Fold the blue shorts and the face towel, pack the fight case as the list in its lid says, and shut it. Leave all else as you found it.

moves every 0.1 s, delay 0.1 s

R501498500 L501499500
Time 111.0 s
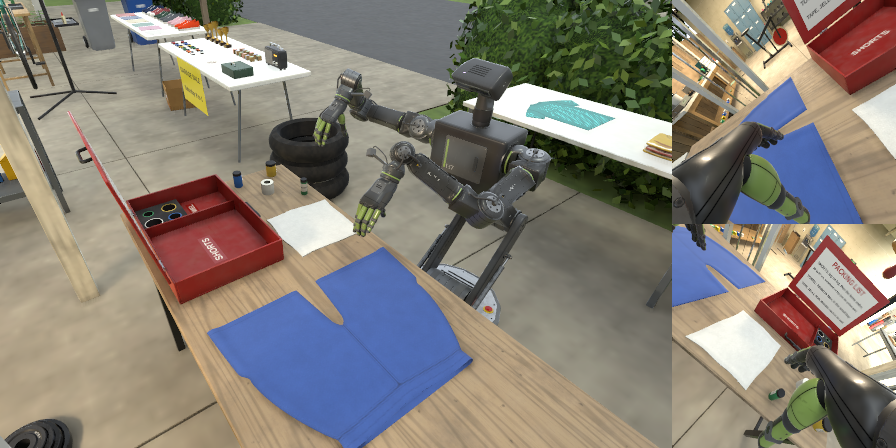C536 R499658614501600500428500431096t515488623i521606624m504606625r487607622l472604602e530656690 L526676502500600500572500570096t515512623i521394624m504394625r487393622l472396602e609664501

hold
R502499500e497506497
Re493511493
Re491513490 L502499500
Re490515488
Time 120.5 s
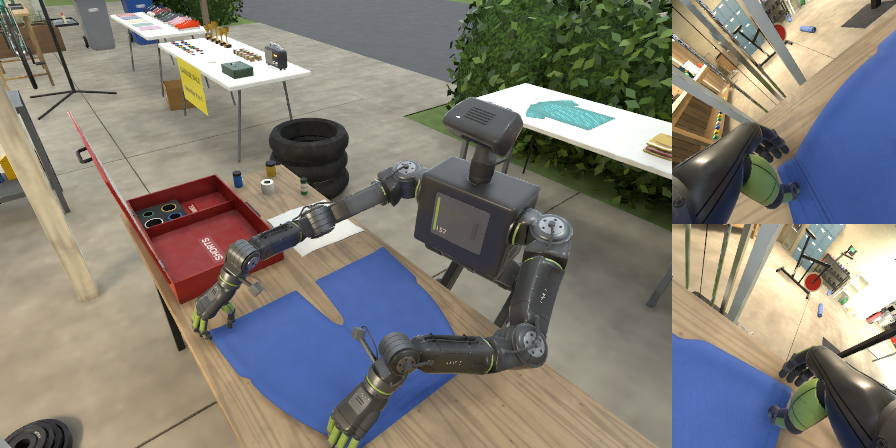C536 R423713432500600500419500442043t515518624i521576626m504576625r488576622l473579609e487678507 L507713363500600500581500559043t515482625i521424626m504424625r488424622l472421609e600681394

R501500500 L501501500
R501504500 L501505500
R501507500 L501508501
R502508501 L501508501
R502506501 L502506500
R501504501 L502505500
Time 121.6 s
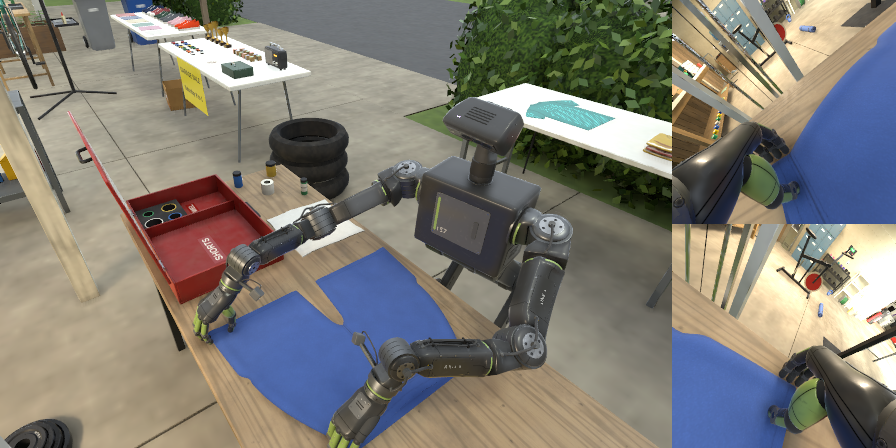C536 R423717432500600500419500441043t515518625i521576626m504576625r488576622l473579609e487679507 L508718363500600500581500559042t515482624i521424626m504424625r488424622l472421609e600683394

hold
Rt499499500
L501503500
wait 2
R501503501500499499500 L501503501
R501504500501499498500 L501503501501500499500
R500504500502500497500 L501500501502500497500
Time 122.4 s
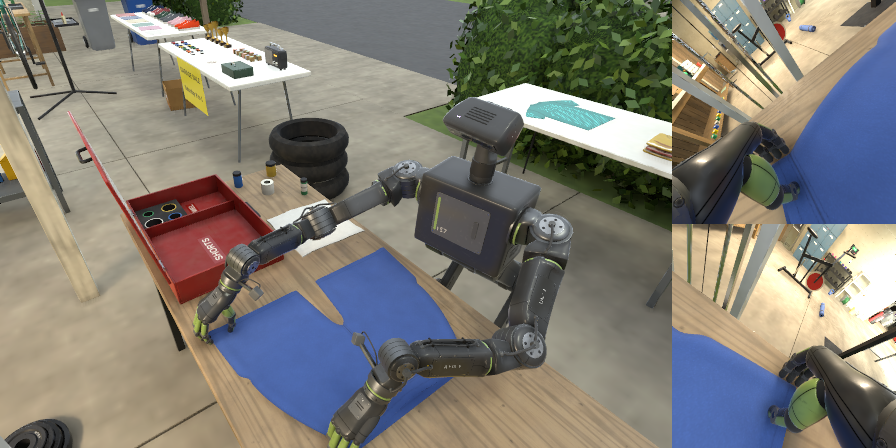C536 R423717431502600501419502441043t515518625i521576626m504576625r488576622l473579609e487678506 L507718363501600501581499559043t515482624i521424626m504424625r488424622l472421609e599682394

R500504501503500497500t499499500 L500500500502500497500
R501504501i500501500 L500500500501500498500
R501504502502500499500 L501501501t500501500
Rt500501500
Rt501501500 L501502501
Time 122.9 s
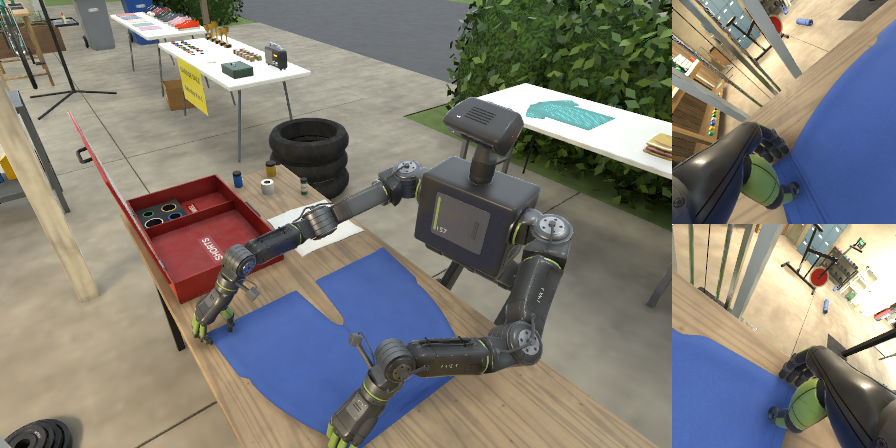C536 R422717431504600503420505441043t514517625i521575625m504576625r488576622l473579609e488676503 L507718363504600503581495559043t515482624i521425625m504424625r488424622l472421609e597681395

hold
Ri500502500 Li500499500
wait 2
L501502500
R502503502500501500500 L501503500500500500500t501501500
Rt500505499i500499500m500499500r500494500l500494500 Lt501496500i500501500m500501500r500506500l500506500
R502504503500500500500t501515497i500494499m500496499 L502503501500500500500t501484497i500507499m500504499
R503503503t502527493i500487498m500493499 L503503501t502471492i500514497m500507498
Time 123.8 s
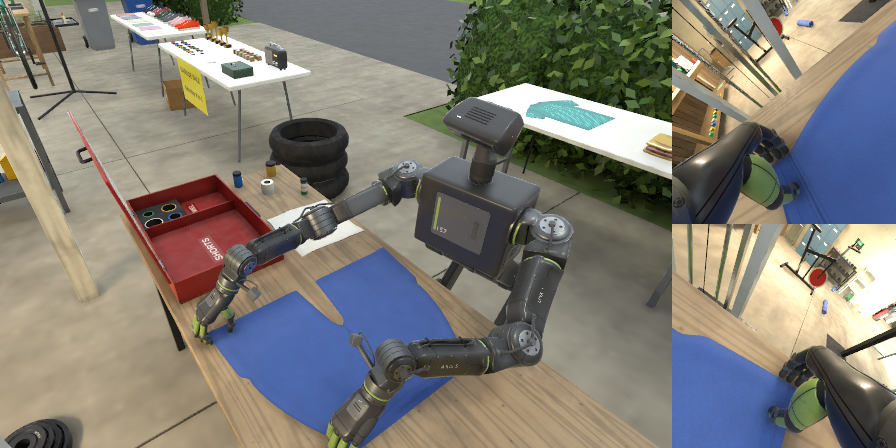C536 R423717431503600502419504441042t515519624i521575625m504576625r488574622l473576609e488677504 L507718363503600502581496559042t515482624i521425625m504424625r488426622l472424609e598682395

R504503503t504538486i499478495m500489497l500498500 L504503502t504459484i500522494m500512497r500503500l500503500
R504503503t504534485i499478494m500488497r500497500l500497500 L504502502t504465485i499520494m500511497r500503500l500503500
Rt502520492i499484496m500490498r500494500l500494500 Lt502482493i499513497m500509499r500506500l500506500
R503501503t500507498i500490498m500494500r500493500l500493500 L503501502t501493499i499510498r500506500l500507500
R503502504t500501501i500492499m500497501r500493500l500493500 L504502502t500499501i500508499m500504501r500506500l500506500
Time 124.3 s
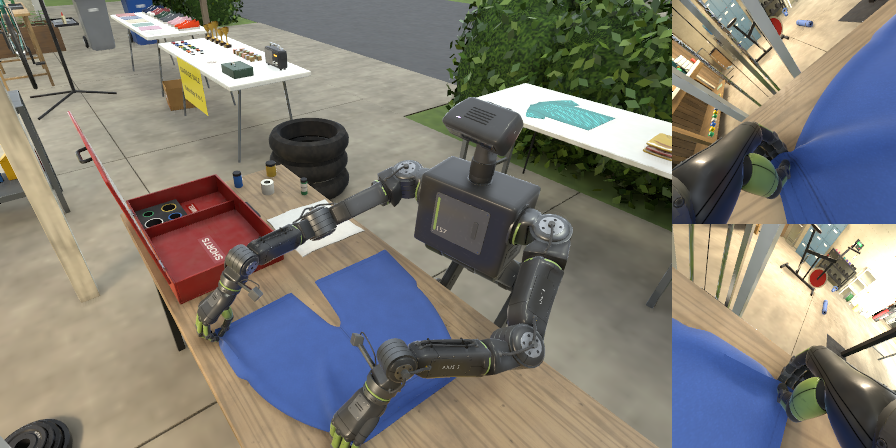C536 R424718432503600502419504441000t517549617i520563623m504563622r488567622l472569609e487679506 L508718364503600502581496559000t517451617i520438623m504436623r488433622l472431609e599682394

R503503504t499497503i500493499r500494500l500494500 L504503502500500500500t500502502i500507499r500506500l500506500
R503504503t498494504i500495500m500499501 L504504502t499506504i500505500m500502501
R504504503t498494503i500496499 L504504502t499507504i500504500r500504500l500503500
R504504503t498490504i500499500m500501501r500501500l500501500 L504504502t499508504i500503500l500502500
R504504503t498486504i500501500m500501501r500502500l500502500 L504504502t500503501i500505499m500502499r500503500l500503500
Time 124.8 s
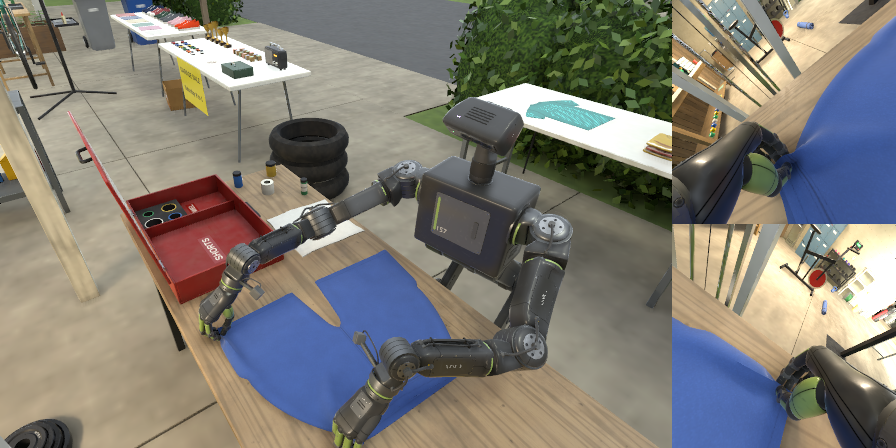C536 R425717433503600502419503441002t517544620i521561624m504561624r488560622l472562609e487680508 L509718364502600502581497559002t516455620i521439625m504439625r488441622l472439609e600683394

R504504503t498486504i500502501m500501502 L504504502t500504502i500503500m500501500
R504504503t499497502i500498501m500497501r500495500l500494500 L505504502t501496499i500508498m500504499
R504504504l500494500 L505504502t502483492i499515495m500507498
R504505504t500503500i500495500m500496500r500494500l500494500 L505504502t504471482i499522490m501511495r500501500l501501500
R504505504t500503500i500493499m500496500r500494500l501494500 L505503502t504471482r500502500
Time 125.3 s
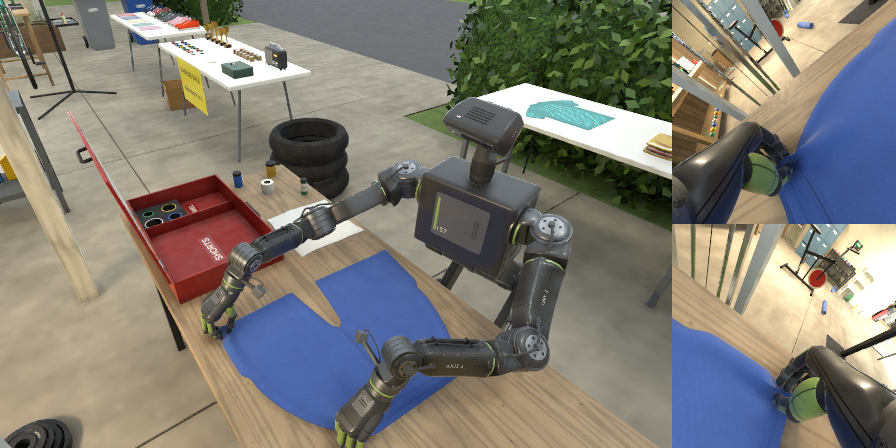C536 R426717434503600502419503441008t515537624i521561626m504559625r488557622l472558609e487681509 L510718365502600502581497559000t516455620i521441625m504441624r488443622l472441609e602684394

R504504504m500495500r500494500l500494500 L505503502i499522490m501510496l500502500
Ri500493499r500494500l500494500
Rt499502501i500494500m500495500r500494499l500495500 L503504502i497523490m500511496r500501500
Ri500493500m500495500 Lt504475485i491518492m500512495r500502500l500502500
R502504502t499504500i500492499m500495500
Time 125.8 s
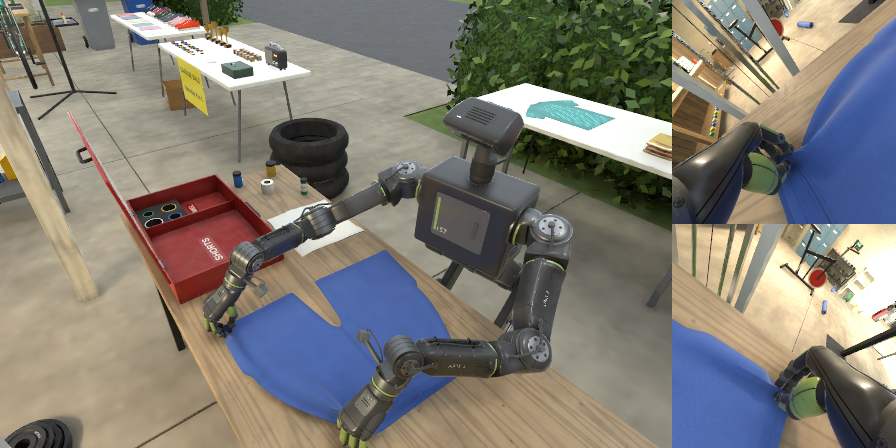C536 R426717434503600502419503441002t516538625i521557627m504554626r487549622l472550610e487681510 L511718366502600502581497559000t516450618i528445624m505441624r488445622l472443609e603684393

Rt499500499i500496498m500493499r500499500 L502503500t505475485i493519492
Rt500510497i499491497m500496498 Li493520491m500513495r500501500l500501500
R502504502t502527489i498483493m501492495 Li495521490
Rt505543478i498476488m501489493 Lt508475484i498523489m501514494r500501500l500501500
Rt506547472i498473486m501487492 Lr500501500
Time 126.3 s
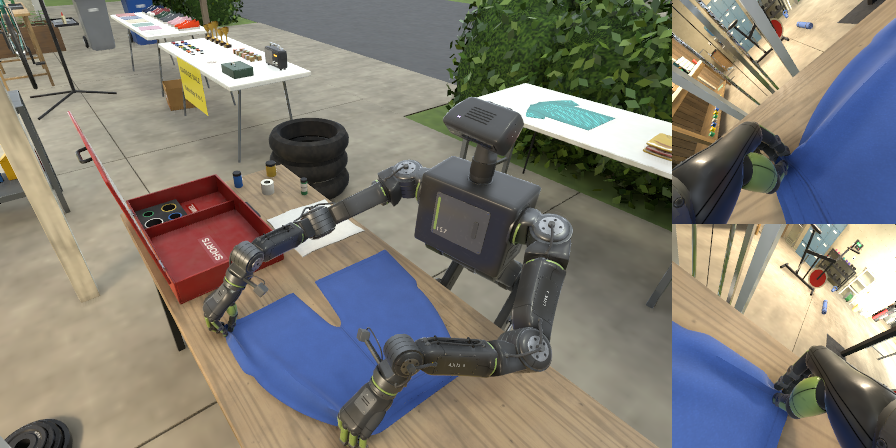C536 R427717434503600502419504441000t515537625i519553626m504551626r487547621l472549610e487681510 L511718366502600502581497559000t513449619i524443625m503441625r488447622l472445609e603684393

hold
Rt506545473 Lt507474484
Ll500501500
Rm496487493
R501503500 Lr500501500
R501500500 L502501499
